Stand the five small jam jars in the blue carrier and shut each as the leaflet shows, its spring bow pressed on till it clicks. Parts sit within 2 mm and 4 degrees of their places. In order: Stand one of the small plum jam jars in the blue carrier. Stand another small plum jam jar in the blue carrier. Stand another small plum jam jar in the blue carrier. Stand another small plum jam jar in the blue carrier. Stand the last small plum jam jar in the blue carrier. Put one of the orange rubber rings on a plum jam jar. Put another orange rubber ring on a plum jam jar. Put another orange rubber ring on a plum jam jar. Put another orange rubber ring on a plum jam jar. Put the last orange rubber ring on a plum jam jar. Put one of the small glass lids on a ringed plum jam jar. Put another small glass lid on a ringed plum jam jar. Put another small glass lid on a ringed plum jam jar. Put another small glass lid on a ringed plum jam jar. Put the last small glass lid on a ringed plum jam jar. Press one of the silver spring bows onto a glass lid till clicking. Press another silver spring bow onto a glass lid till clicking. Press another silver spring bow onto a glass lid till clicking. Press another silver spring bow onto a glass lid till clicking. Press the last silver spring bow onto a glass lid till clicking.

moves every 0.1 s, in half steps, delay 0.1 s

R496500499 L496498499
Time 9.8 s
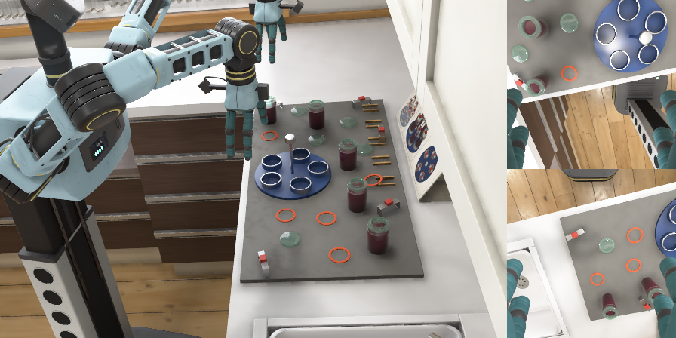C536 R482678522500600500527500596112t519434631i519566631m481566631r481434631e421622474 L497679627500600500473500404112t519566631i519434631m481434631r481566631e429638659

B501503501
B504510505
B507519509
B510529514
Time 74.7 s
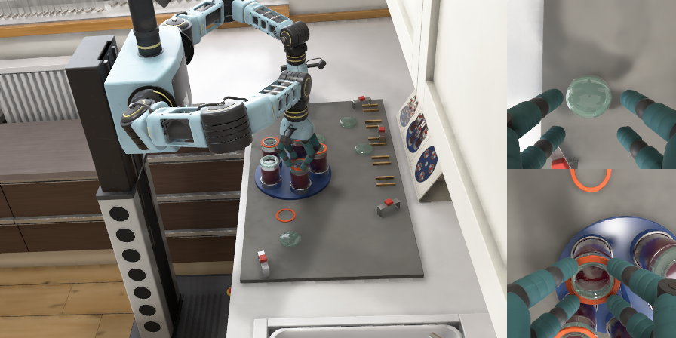C536 R509738578500600499410500543023t519481631i519520632m481521631r481481632e471667513 L514750678500600500508500400047t518532631i519468631m481468631r481531631e461689732

Rt500495499i500502499m500502499r500497499
Rt500490500i500508500m500507500r500490500
Rt500490500i500509500m500509500r500489500
Rm500506500r500492500
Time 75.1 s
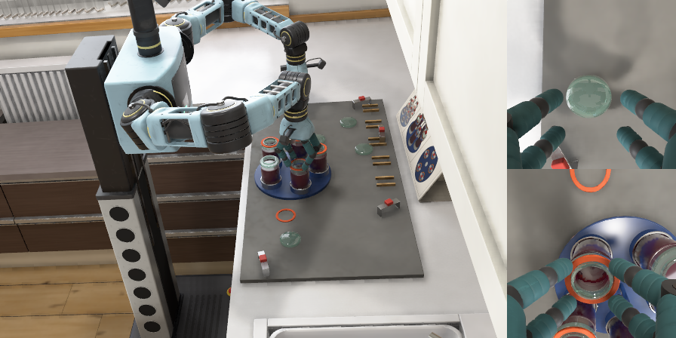C536 R509738578500600499410500543037t519473631i519526631m481526631r481474631e471667513 L514750678500600500508500400047t518532631i519468631m481468631r481531631e461689732

Rm500503500r500497500
hold
R499496498
R497482497
R494470490
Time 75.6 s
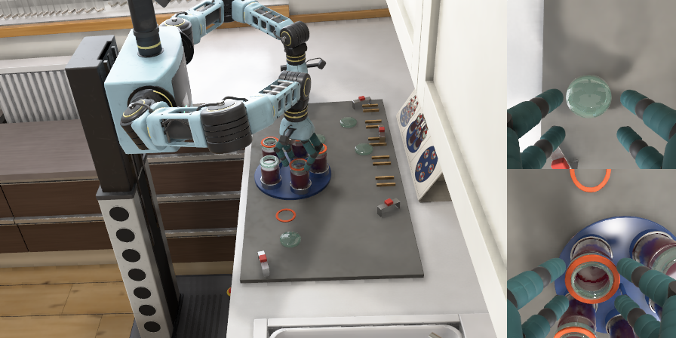C536 R509737578500600499410500543042t519471631i519529631m481529631r481471631e471666513 L514750678500600500508500400047t518532631i519468631m481468631r481531631e461689732

R480478466
R467500437t500498500i500502500m500502500r500498500
R458530416
R458554410
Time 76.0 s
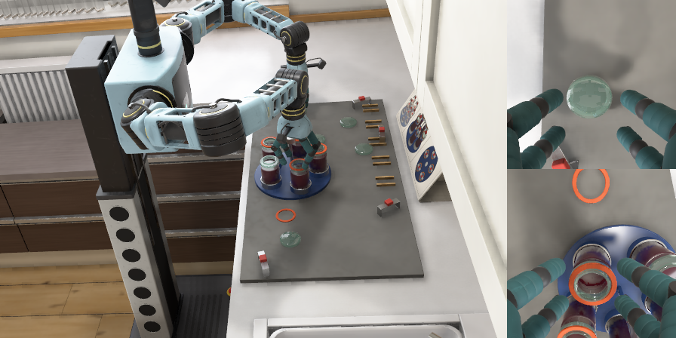C536 R507734573500600500410501543043t519470631i519530631m481529631r481471631e467666508 L514751678500600500508500400047t518532631i519468631m481468631r481531631e461689732

R460566417
R463568428
R471560447500500500500e460528471
R479548461
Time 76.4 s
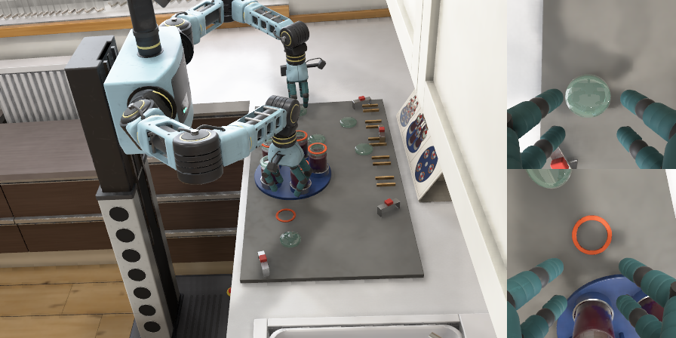C536 R500746557500600500410500543046t519469631i519531631m481530631r481469631e454675496 L514750677500600500508500400047t518532631i519468631m481468631r481531631e461689732

R487528480
hold
R497502497
hold
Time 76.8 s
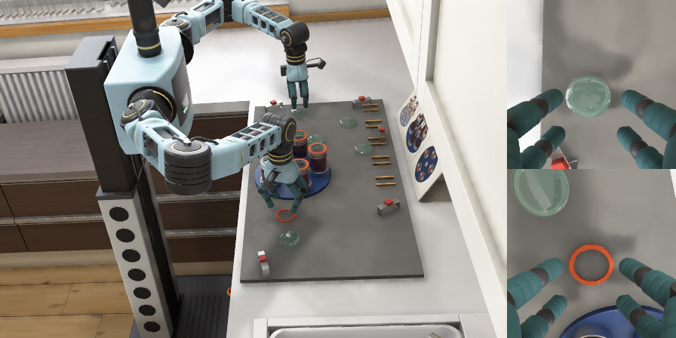C536 R498751553500600500410500543046t519469631i519531631m481531631r481469631e452676495 L514750678500600500508500400047t518532631i519468631m481468631r481531631e461689732

hold
R498522499
R498542499
R498550499
R498540499
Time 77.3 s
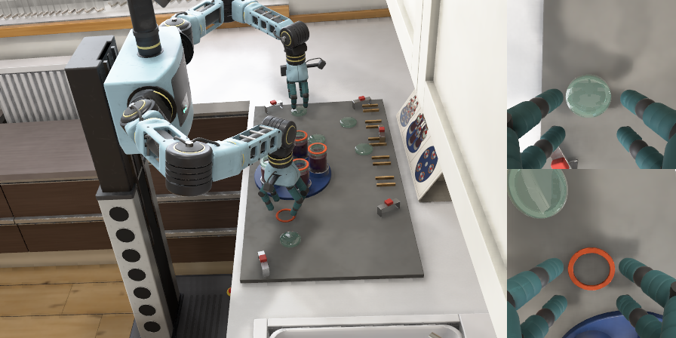C536 R498754553500600500410500543046t519469631i519531631m481531631r481469631e452677495 L514750678500600500508500400047t518532631i519468631m481468631r481531631e461689732

R498522501500500500500
hold
hold
Rt500505500i500495500m500495500r500505500
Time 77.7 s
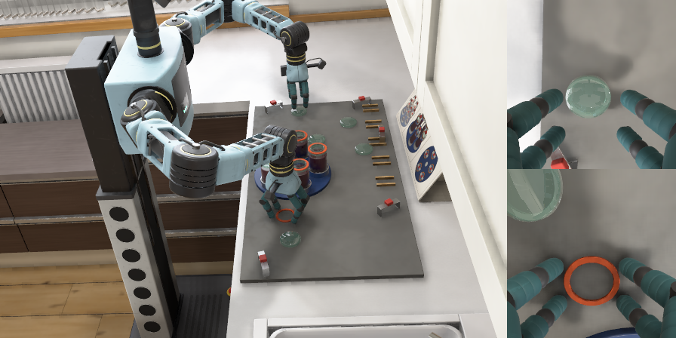C536 R498760553500600500410500543046t519469631i519531631m481531631r481469631e454679495 L514750678500600500508500400047t518532631i519468631m481468631r481531631e461689732

hold
Rt500505500i500495500m500495500r500505500
Rt500505500i500495500m500495500r500506500
Rt500505500i500495500m500495500r500506500
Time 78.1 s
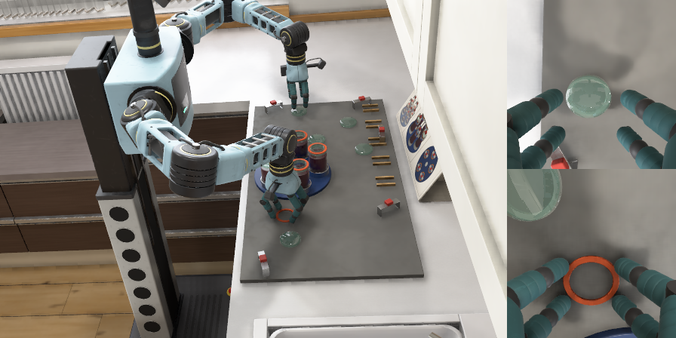C536 R498760553500600500410500543035t519475631i519526631m481525631r481474631e454679495 L514750678500600500508500400047t518532631i519468631m481468631r481531631e461689732

Rt500505500i500495500m500495500r500506500
Rt500505500i500495500m500495500r500506500
Rt500505500i500495500m500495500r500506500
R496502499t500506500i500494500m500495500r500506500
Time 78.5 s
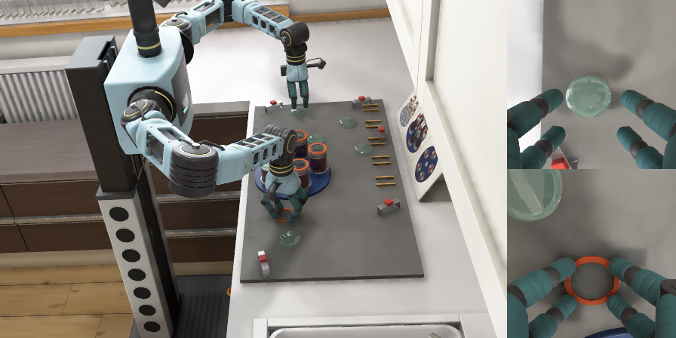C536 R498760553500600500410500543026t519480631i519522631m481521631r481479632e454679495 L514750678500600500508500400047t518532631i519468631m481468631r481531631e461689732

Rt500506500i500494500m500495500r500507500
Rt500502499i500494499m500494499r500507499
Ri500496499m500499499r500503499
Rt499506498i500493498m500493498r500508497
Rt499509497i500489496m500490496r500512495
R498500499m500490497r500512496
R498486499
